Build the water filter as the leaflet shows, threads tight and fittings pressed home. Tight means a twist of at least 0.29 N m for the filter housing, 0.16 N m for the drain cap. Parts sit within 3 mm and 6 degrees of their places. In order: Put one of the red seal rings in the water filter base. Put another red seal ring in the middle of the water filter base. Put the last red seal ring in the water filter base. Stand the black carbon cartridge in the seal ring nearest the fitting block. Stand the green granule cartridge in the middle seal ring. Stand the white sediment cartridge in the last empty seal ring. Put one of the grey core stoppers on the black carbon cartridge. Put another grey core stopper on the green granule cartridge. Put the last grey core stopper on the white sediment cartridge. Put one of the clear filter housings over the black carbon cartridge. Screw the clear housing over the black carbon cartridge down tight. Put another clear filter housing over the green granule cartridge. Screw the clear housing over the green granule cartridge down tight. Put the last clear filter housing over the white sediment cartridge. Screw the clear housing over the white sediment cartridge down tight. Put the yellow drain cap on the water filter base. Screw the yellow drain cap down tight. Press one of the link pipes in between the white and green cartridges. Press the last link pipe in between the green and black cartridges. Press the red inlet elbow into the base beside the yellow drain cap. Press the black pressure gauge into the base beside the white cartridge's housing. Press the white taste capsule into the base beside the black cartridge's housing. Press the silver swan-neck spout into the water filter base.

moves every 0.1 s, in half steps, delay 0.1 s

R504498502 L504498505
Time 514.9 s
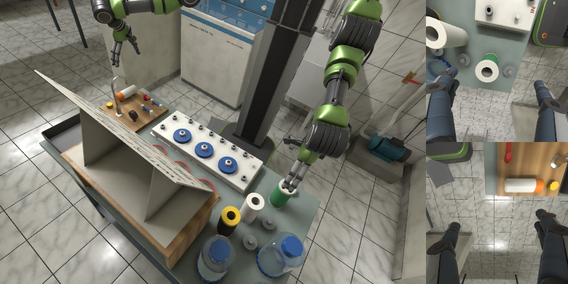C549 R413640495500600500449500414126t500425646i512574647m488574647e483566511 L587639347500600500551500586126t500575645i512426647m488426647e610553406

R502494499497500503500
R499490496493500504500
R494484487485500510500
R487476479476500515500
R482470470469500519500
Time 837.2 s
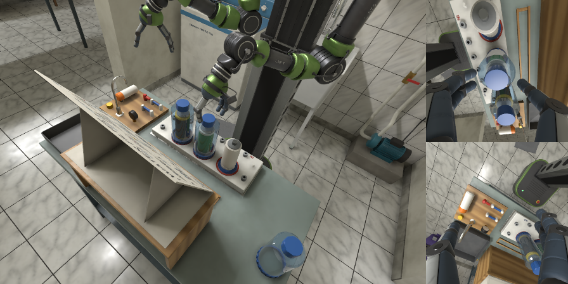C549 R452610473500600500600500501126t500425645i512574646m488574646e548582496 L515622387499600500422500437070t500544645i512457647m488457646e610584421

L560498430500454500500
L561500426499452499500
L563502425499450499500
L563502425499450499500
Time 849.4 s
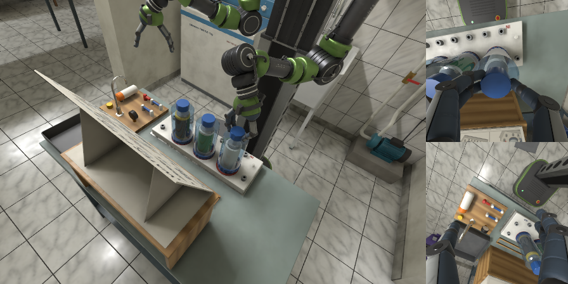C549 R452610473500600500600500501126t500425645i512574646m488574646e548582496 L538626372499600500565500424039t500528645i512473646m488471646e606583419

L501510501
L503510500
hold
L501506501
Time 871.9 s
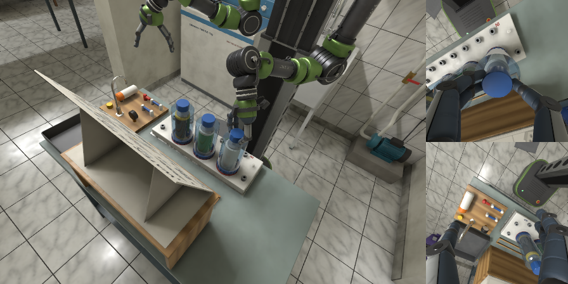C549 R452610473500600500600500501126t500425645i512574646m488574646e548582496 L537628372500600501531501405041t500531645i512473647m488473646e610584420

L500500503499578501500
L501498501499576501500
L501498501499578501500
L501498501499576501500
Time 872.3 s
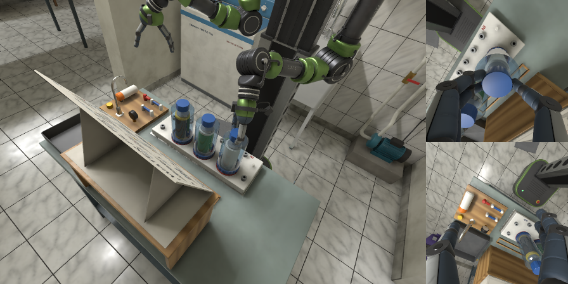C549 R452610473500600500600500501126t500425645i512574646m488574646e548582496 L537628372500600501490501401041t500531645i512473647m488473646e616584423

L500498503499578501500
L500498503499576501500
L501498501499576501500
L501498501499566501500
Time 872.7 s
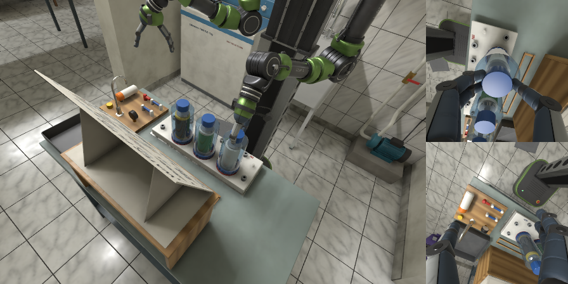C549 R452610473500600500600500501126t500425645i512574646m488574646e548582496 L537628372500600501450501413041t500531645i512473647m488473646e621584426

L500498503499552501500
L500498503499532501500t500485496i500513496
hold
hold
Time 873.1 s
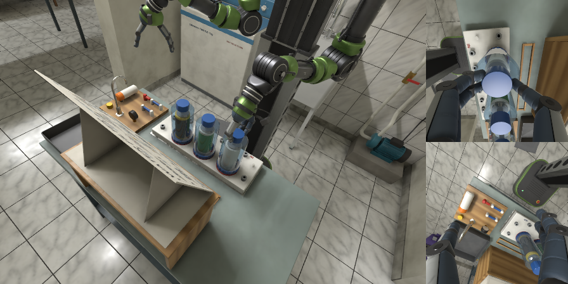C549 R452610473500600500600500501126t500425645i512574646m488574646e548582496 L537628372500600500429500430041t500531645i512473647m488473646e623584427

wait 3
Lt500492499i500506499m500506499
Lt500501500i500501500m500501500
Lt500502500i500499500m500499500
Lt500502500i500497500m500497500
Lt500503500i500496500m500496500
Lt500507500i500490500m500491500
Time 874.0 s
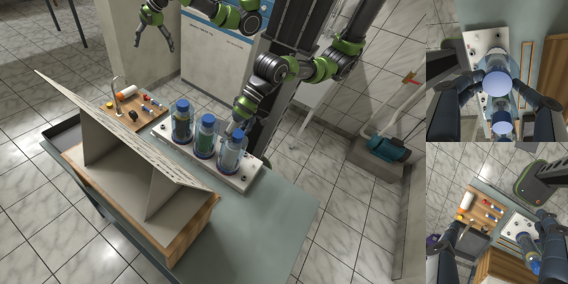C549 R452610473500600500600500501126t500425645i512574646m488574646e548582496 L537628372500600500428500431045t500533645i512471647m488471646e624583428

Lt500506500m500492500
Li500494500
Lm500497500
hold
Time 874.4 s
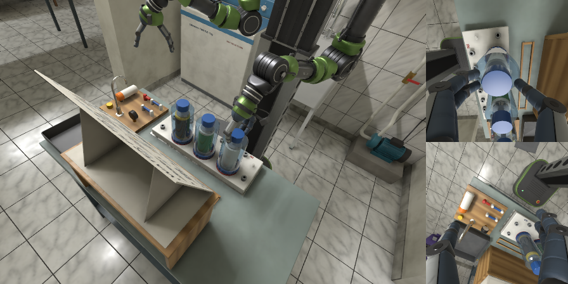C549 R452610473500600500600500501126t500425645i512574646m488574646e548582496 L537628372500600500428500431059t500539645i512462647m488463646e623583428

L503500500500492500500
L501500501500476500500
L501500501500454500500
L503498503500428500500
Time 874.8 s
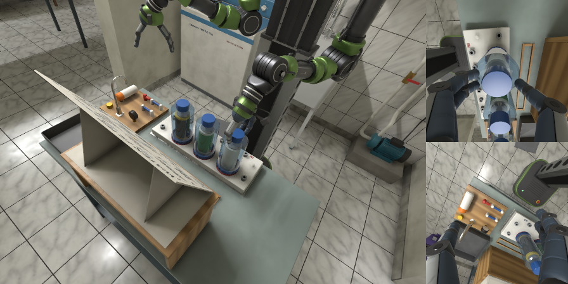C549 R452610473500600500600500501126t500425645i512574646m488574646e548582496 L537628372500600500433500426060t500540645i512462647m488462646e623584427

L503498503500410500500
L501498501500398500500
L500498500500394500500
L500498500500392500500
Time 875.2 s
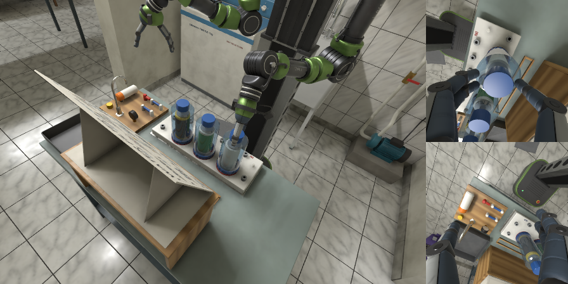C549 R452610473500600500600500501126t500425645i512574646m488574646e548582496 L537628372500600501473501404060t500540645i512462647m488462646e621584425

L500498500499390499500
L500498500499390499500
L500498500499400499500
L501498501499416499500
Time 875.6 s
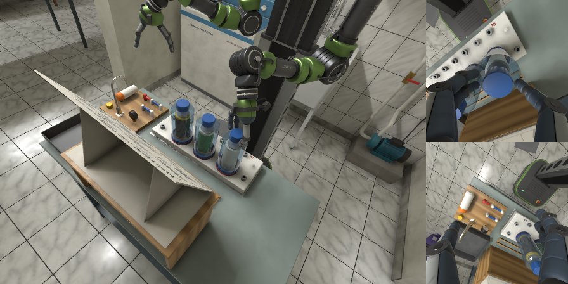C549 R452610473500600500600500501126t500425645i512574646m488574646e548582496 L537628372499600500532501405060t500540645i512462647m488462646e612584421

L501498501499436499500
L501498501500454500500
L503498500500470500500
hold
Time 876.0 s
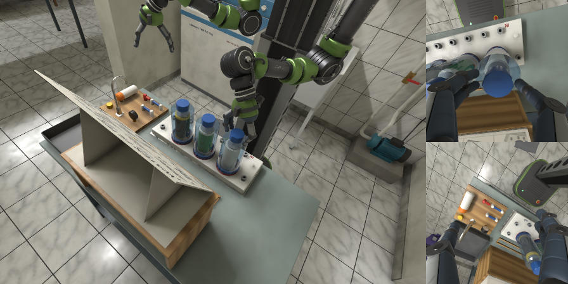C549 R452610473500600500600500501126t500425645i512574646m488574646e548582496 L537628372499600499562500422060t500540645i512462647m488462646e606583419

hold
hold
Lt500495500i500505500m500505500
hold
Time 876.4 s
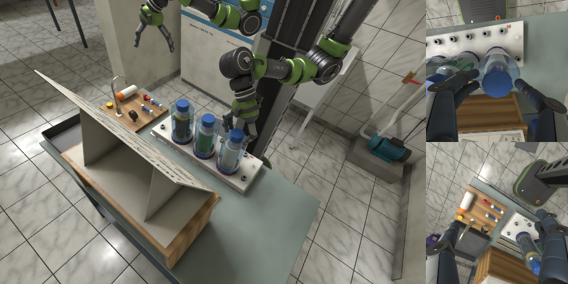C549 R452610473500600500600500501126t500425645i512574646m488574646e548582496 L537628372500600500566500425060t500540645i512462647m488462646e605583418

Li500505500m500505500
Lt500495500i500505500m500505500
Li500505500m500505500
Lt500496501i500505500m500505500
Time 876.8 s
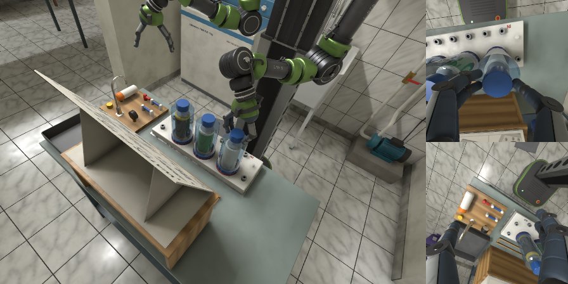C549 R452610473500600500600500501126t500425645i512574646m488574646e548582496 L537628372500600500566500425048t500534645i512468647m488468647e605583418

Lt500501500i500506500m500505500
Lt500501500i500506500m500505500
Lt500499500i500501500m500501500
Lt500492499i500504499m500503499
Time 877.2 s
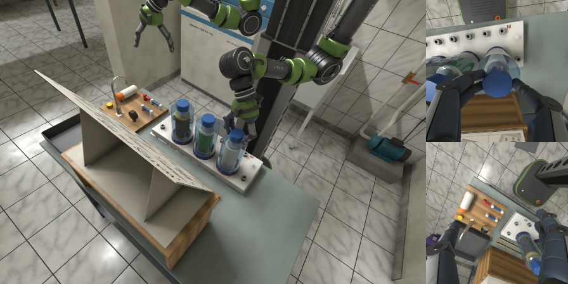C549 R452610473500600500600500501126t500425645i512574646m488574646e548582496 L537628372500600500566500425044t500534645i512473647m488473647e605583418

Lt500485497i500508498m500507498
Lt500482495i500511496m500511497
L501500501500504500500
L501500501500510500500i500513497m500512497
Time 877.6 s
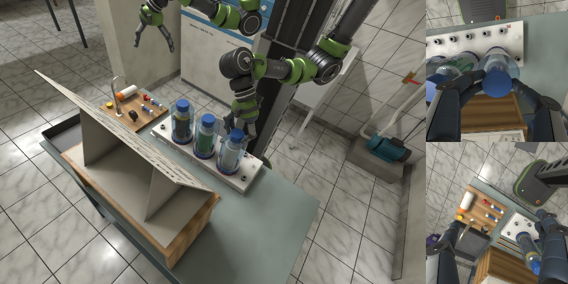C549 R452610473500600500600500501126t500425645i512574646m488574646e548582496 L537628372500600500566500425041t500531645i512473647m488473646e605583418

L500500503500520500500i500513497
L500500503500528500500
L501500501500540500500
L501500501500554500500
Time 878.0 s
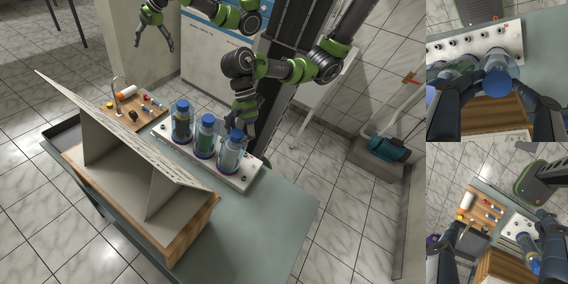C549 R452610473500600500600500501126t500425645i512574646m488574646e548582496 L537628372500600500558500418041t500531645i512473647m488473646e606583419

L501500501500566500500
L501498501500574500500
L501498501499576501500
L500498503499578501500
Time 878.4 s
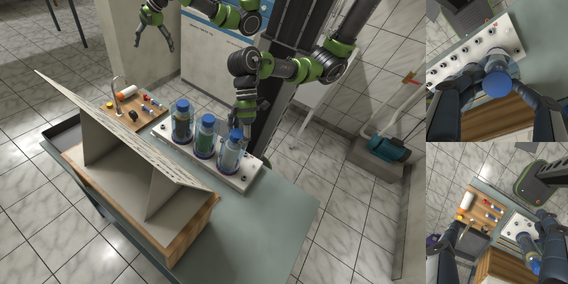C549 R452610473500600500600500501126t500425645i512574646m488574646e548582496 L537628372500600501526501404041t500531645i512473647m488473646e611584421

L500498503499578501500
L500498503499578501500
L500498503499576501500
L500498503499576501500
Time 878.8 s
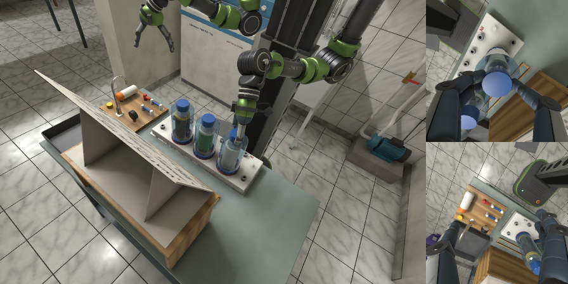C549 R452610473500600500600500501126t500425645i512574646m488574646e548582496 L537628372500600501484501401040t500531645i512473647m488473646e617584424

L500498503499576501500
L501498501499578501500
L501498501499572501500
L501498501499560501500
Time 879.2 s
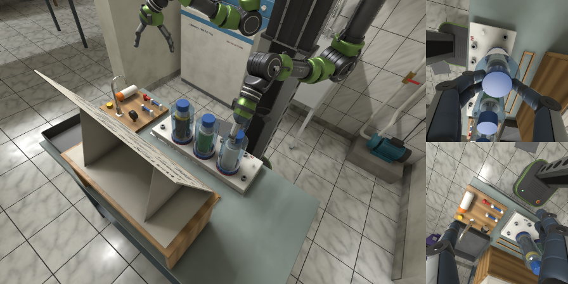C549 R452610473500600500600500501126t500425645i512574646m488574646e548582496 L537628372500600500446500416040t500531645i512473647m488473646e622584426

L501498501499542501500
hold
L501498501501512501500
hold
